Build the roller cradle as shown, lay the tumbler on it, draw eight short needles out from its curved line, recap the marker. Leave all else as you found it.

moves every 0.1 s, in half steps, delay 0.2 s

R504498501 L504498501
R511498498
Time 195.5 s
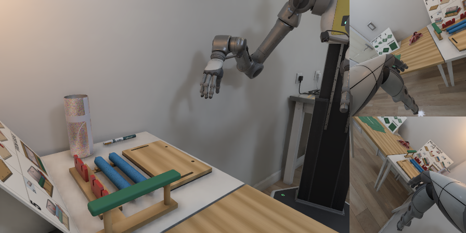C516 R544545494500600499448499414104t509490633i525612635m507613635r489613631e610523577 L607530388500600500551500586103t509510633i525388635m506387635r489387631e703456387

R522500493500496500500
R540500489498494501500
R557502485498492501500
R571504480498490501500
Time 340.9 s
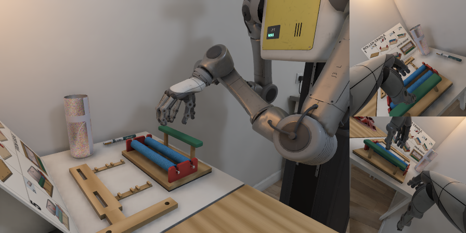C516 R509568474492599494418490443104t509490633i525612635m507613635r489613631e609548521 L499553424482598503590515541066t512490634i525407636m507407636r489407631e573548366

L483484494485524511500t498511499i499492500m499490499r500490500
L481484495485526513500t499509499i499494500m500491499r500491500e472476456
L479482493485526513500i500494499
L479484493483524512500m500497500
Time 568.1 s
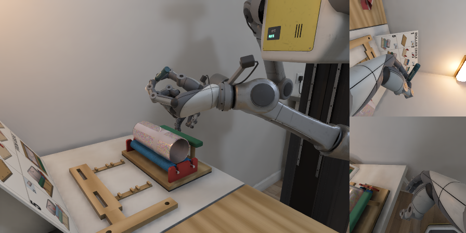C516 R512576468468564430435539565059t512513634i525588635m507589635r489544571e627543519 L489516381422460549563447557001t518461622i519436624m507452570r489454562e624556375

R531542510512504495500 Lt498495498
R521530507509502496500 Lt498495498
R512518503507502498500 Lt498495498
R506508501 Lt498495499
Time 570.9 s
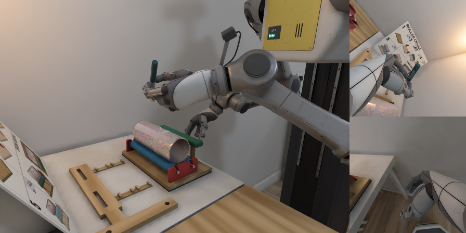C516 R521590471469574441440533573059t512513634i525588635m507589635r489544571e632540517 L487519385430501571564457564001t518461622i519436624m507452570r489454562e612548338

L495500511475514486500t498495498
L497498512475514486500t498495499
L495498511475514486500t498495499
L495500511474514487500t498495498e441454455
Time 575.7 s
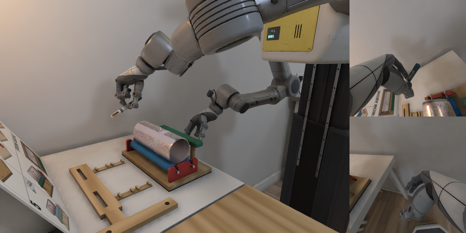C516 R521590471469574441440533573059t512513634i525588635m507589635r489544571e633540517 L459548439481597482579504439001t518461622i519437624m507452570r489454562e520487348

L477560542489514503500t498495498
L478564540491514502500t498495499e498522567
L481564535491512502500t498495499
L484558531493510502500t498495499
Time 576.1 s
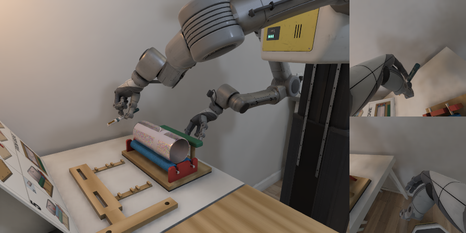C516 R521590471469574441440533573059t512513634i525588635m507589635r489544571e633540517 L454561449478594475571498430001t518461622i519437624m507452570r489454562e518490364

L488548524495508503500t498495498
L492534515t498495498
L498518508500502502500t498495498
Lt498495498
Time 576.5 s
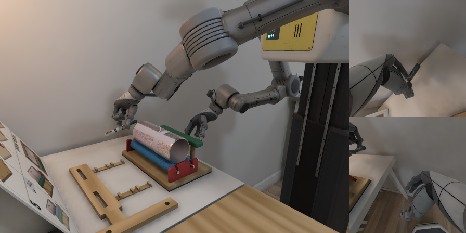C516 R521590471469574441440533573059t512513634i525588635m507589635r489544571e633540517 L450573456475592471566495425001t518461622i519437624m507452570r489454562e519495377

Lt498495498
Lt498495498
Lt498495498
Lt498495499
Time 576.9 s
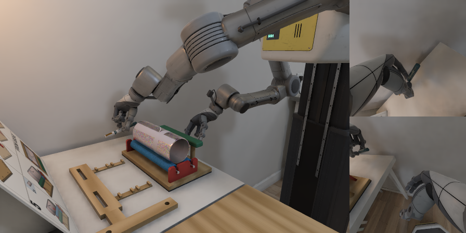C516 R521590471469574441440533573059t512513634i525588635m507589635r489544571e633540517 L450575457474592471566495425001t518461622i519437624m507452570r489454562e519497379

Lt498495499
L503498497t498495498
Lt498495498
Lt498495498
Lt498495498
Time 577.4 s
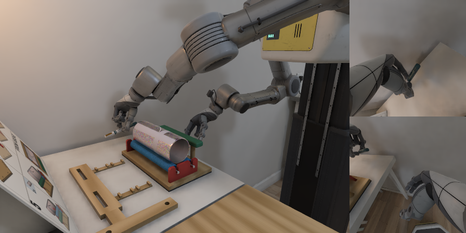C516 R521590471469574441440533573059t512513634i525588635m507589635r489544571e633540517 L450575456474592471566495425001t518461622i519437624m507452570r489454562e520497379

Lt498495498
Lt498495498
L502502499t498495499
L502504500t498495499
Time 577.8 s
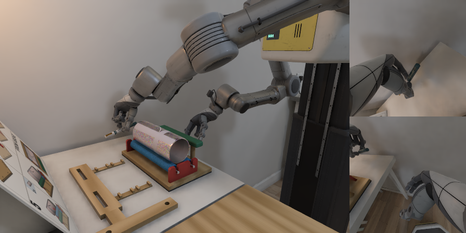C516 R521590471469574441440533573059t512513634i525588635m507589635r489544571e633540517 L450575456474592471566495425001t518461622i519437624m507452570r489454562e520497379

L500506500t498495498
L500508500t498495498
L502508500t498495498
L502508500t498495498
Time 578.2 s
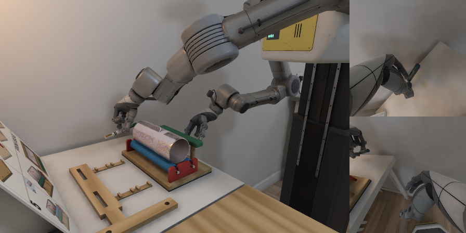C516 R521590471469574441440533573059t512513634i525588635m507589635r489544571e633540517 L449576456475592471566495425001t518461622i519437624m507452570r489454562e520498379

L502508500t498495498
L502508500t498495498
L502508500t498495499
L502508500t498495499
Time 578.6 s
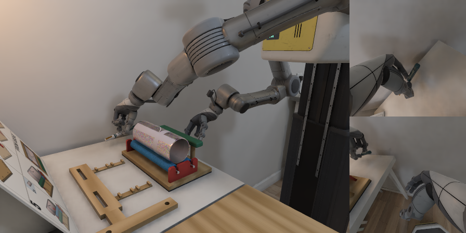C516 R521590471469574441440533573059t512513634i525588635m507589635r489544571e633540517 L449578457475592471566495425001t518461622i519437624m507452570r489454562e521499381

L502508500t498495498
L500506498t498495498
L502504499t498495498
L502504500t498495498
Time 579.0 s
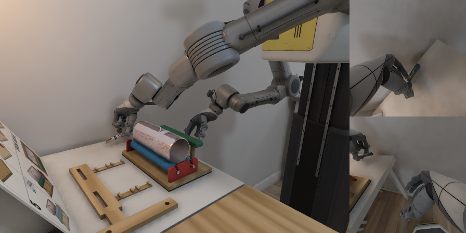C516 R521590471469574441440533573059t512513634i525588635m507589635r489544571e633540517 L449581457475592471566495425001t518461622i519437624m507452570r489454562e522501382

L502504499t498495498
L502504499t498495498
L502502499t498495499
L502502499t498495499e497496503
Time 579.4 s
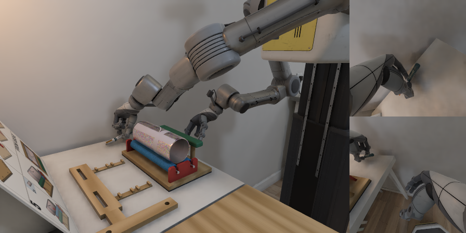C516 R521590471469574441440533573059t512513634i525588635m507589635r489544571e633540517 L449582457475592471566495425001t518461622i519437624m507452570r489454562e522502383

L502502499t498495498
L502502499t498495498
L502502499t498495498
L502502499t498495498
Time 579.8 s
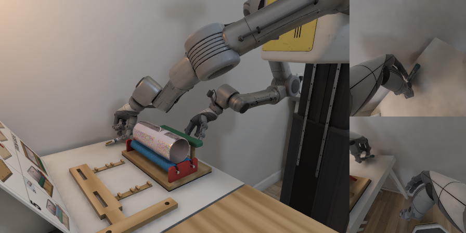C516 R521590471469574441440533573059t512513634i525588635m507589635r489544571e633540517 L449583457474592471566495425001t518461622i519437624m507452570r489454562e522502383

L502502499t498495498
L500502498t498495498
L500502498t498495499
L503502497t498495499
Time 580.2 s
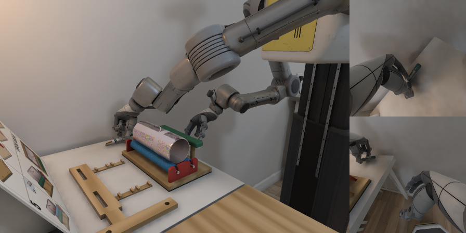C516 R521590471469574441440533573059t512513634i525588635m507589635r489544571e633540517 L449584457474592471566495425001t518461622i519437624m507452570r489454562e522502384

L503502497t498495499
Lt498495498
L502500499t498495498
L502502499t498495498
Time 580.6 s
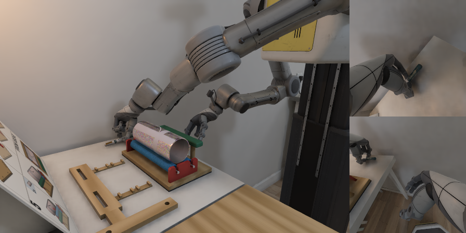C516 R521590471469574441440533573059t512513634i525588635m507589635r489544571e633540517 L449585457474592471566495425001t518461623i519437624m507452570r489454562e523503384

Lt498495498
L502498499t498495498
Lt498495498
Lt498495498
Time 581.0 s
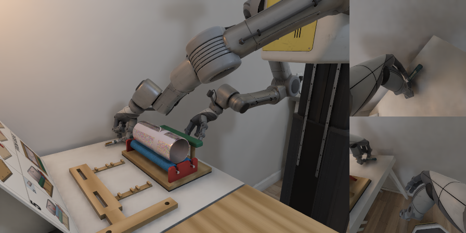C516 R521590471469574441440533573059t512513634i525588635m507589635r489544571e633540517 L449586457474592471566495425001t518461622i519437624m507452570r489454562e523503384

Lt498495499
Lt498495499
Lt498495499
Lt498495498
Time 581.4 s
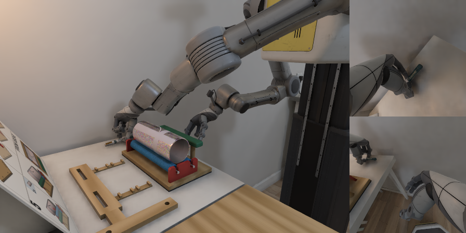C516 R521590471469574441440533573059t512513634i525588635m507589635r489544571e632540517 L449586457474592471566495425001t518461622i519437624m507452570r489454562e523503384

Lt499498499i500502499
Lt500500499i500501500
Lt500501500i500499500
hold
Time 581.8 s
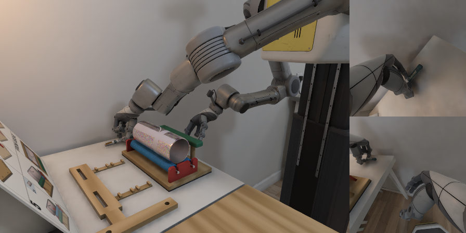C516 R521590471469574441440533573059t512513634i525588635m507589635r489544571e633540517 L449586457474592471566495425001t518462622i519437624m507452570r489454562e523503384

L502498500t500501500i500498500
Lt500501500i500498500
Lt500502500i500497500
Lt500501500i500498500
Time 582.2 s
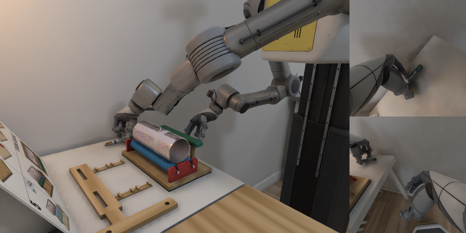C516 R521590471469574441440533573059t512513634i525588635m507589635r489544571e633540517 L449586457474592471566495425003t517464622i519435624m507452570r489454562e523503384

Lt499503500i499495500
hold
hold
Lt500502500i500500501m500500501
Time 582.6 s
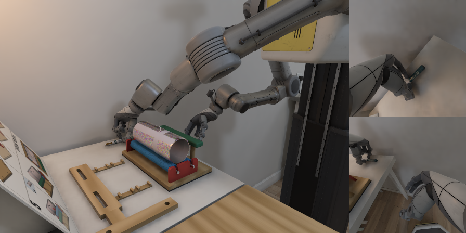C516 R521590471469574441440533573059t512513634i525588635m507589635r489544571e633540517 L449586457474592471566495425008t517466622i519431623m507452570r489454562e523503384

Lt500502500i500499500m500501505r500502504
Lm500500506r500502507
Lm500500506r500502507
Lm500500505r500501505
hold
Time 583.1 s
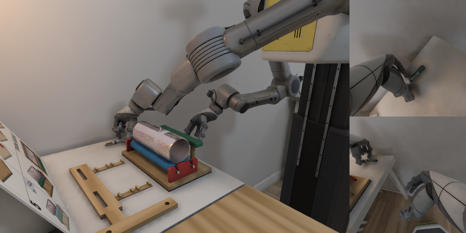C516 R521590471469574441440533573059t512513634i525588635m507589635r489544571e633540517 L449586457474592471566495425011t517468622i518429623m507453574r489456566e523503384

Li500501501m500500502r500500502
Lm500500501
L502492499m500500501
L502482499
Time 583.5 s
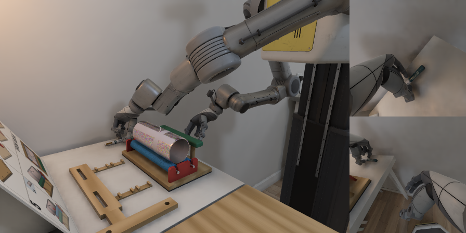C516 R521590471469574441440533573059t512513634i525588635m507589635r489544571e633540517 L449586457474592471566495425011t516469622i518429624m507453579r489457571e523503384

L503466497
L505450495
L508440492i500500499
L512438486
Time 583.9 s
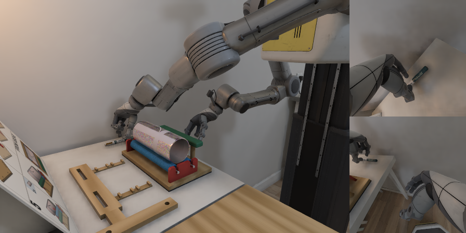C516 R521590471469574441440534573059t512513634i525588635m507589635r489544571e633540517 L449581457474592471566495425011t516469622i518430624m507453580r489457571e522501382

L513438481502498499500e483460461
L516440475504494499500
L515440473507490498500t499504500i499497500
L515440473509486498500t500501500i500499500
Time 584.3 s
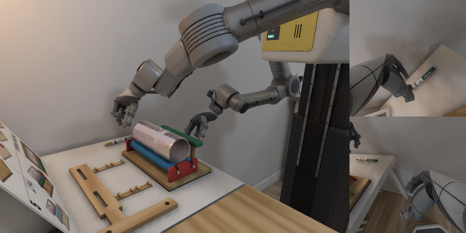C516 R521590471469574441440534573059t512513634i525588635m507589635r489544571e633540517 L451567454474593472567496426011t516469622i518430623m507453580r489457571e518494374

L517442473511484498500t499503500i499497500
L519444472513484497500t500501500
L520446468513484497500t499504500i499496500e504482451
L519450464513484497500
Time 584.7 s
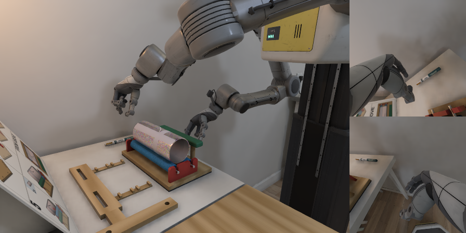C516 R521590471469574441440534573059t512513634i525588635m507589635r489544571e633540517 L455555448478595477574501433015t516471622i518427623m507453580r489457571e517489363

L523454458513484497500
L526460451513482499500i500499500
L527466447513482499500t500503500i500497500
L527470447513484497500e523498442
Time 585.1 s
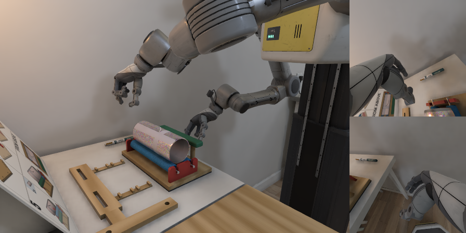C516 R521590471469574441440534573059t512513634i525588635m507589635r489544571e633540517 L459544440482597485582507443020t516475622i517424624m507453580r489457571e519487352

L529472447513484497500t500503500i500497500
L529472447513482497500i500499500
L529472447513482497500t499503500i499497500
L530474446513484497500t499504501i499499500e532498444
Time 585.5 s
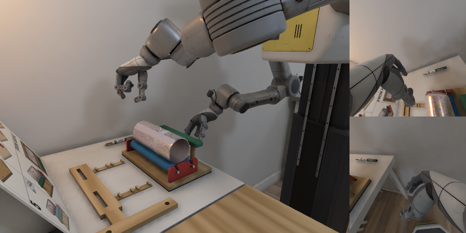C516 R521590471469574441440534573059t512513634i525588635m507589635r489544571e633540517 L465538429484598493588511455024t515478622i517420624m507453580r489457571e524487338

L532474446511486498500t499503500i499497500
L535476449509490498500t499504502i500497502
L535480451504494499500t500502501i500497502
L537482451t499504504i500497503
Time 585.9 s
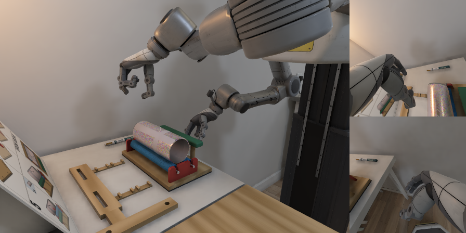C516 R521590471469574441440533573059t512513634i525588635m507589635r489544571e632540517 L471532417486599501593514466029t514481623i516418624m507453580r489457571e532487326

L541482452i500497503e534480453
L541482450t499504504i500496504
L541484450t500502501
L541484450t499504503i500497503
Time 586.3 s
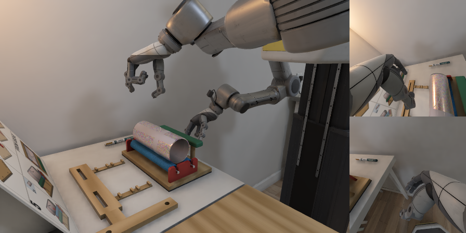C516 R521590471469574441440533573059t512513634i525588635m507589635r489544571e632540517 L479528407486599502594514468036t513486627i516413628m507453580r489457571e540485315

L541484450t500501501
L541484452t499504504i500497503e548474456
L538484454t500502502
L537486458t499504503i500497503
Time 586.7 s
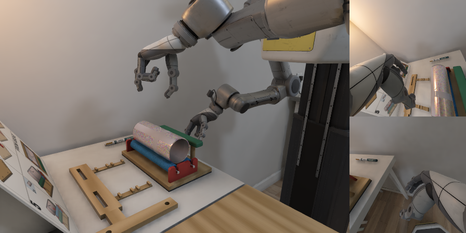C516 R521590471469574441440533573059t512513634i525588635m507589635r489544571e632540517 L488525395486599502594514468041t513488630i516409631m507453580r489457571e550482304

L531488464
L523490475t499505502i500495502
L514494487t499507501i500493501
Lt498509500i500491500
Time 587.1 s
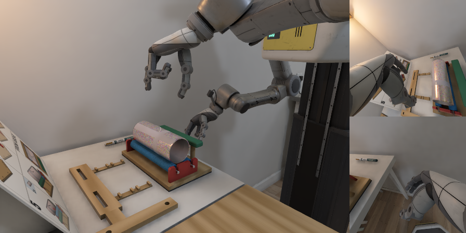C516 R521590471469574441440533573059t512513634i525588635m507589635r489544571e632540517 L495522386486599502594514468047t511493633i516405635m507453580r489457571e560477296

Lt498510500i500490500
Lt498510499i500490499
Lt499507499
hold
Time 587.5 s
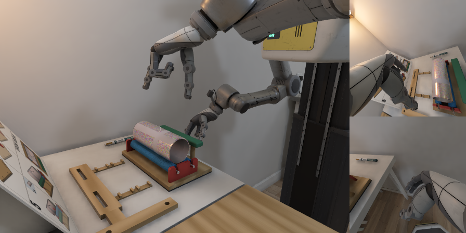C516 R521590471469574441440533573059t512513634i525588635m507589635r489544571e632540517 L496522385486599502594514468066t509505634i516392635m507453580r489457571e562476295

hold
L503498505i500499500
hold
L501500502
hold
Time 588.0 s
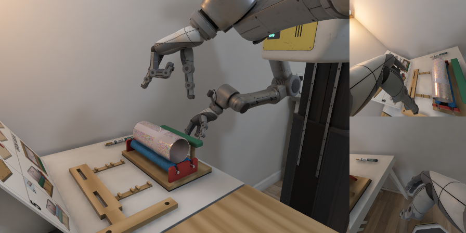C516 R521590471469574441440533573059t512513634i525588635m507589635r489544571e632540517 L496522386486599502594514468073t509510633i516389635m507453580r489457571e562476295

hold
hold
hold
hold
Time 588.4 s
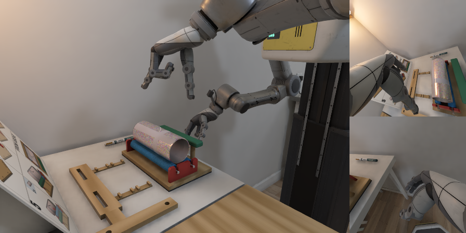C516 R521590471469574441440533573059t512513634i525588635m507589635r489544571e632540517 L496522386486599502594514468072t509510633i516389635m507453580r489457571e562476295

hold
hold
hold
hold
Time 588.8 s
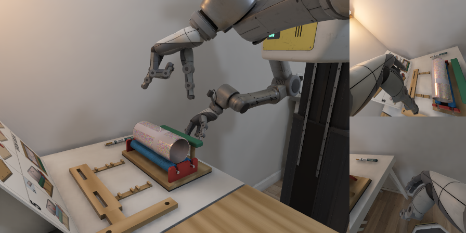C516 R521590471469574441440533573059t512513634i525588635m507589635r489544571e632540517 L496522386486599502594514468072t509510633i516389635m507453580r489457571e562476295

done
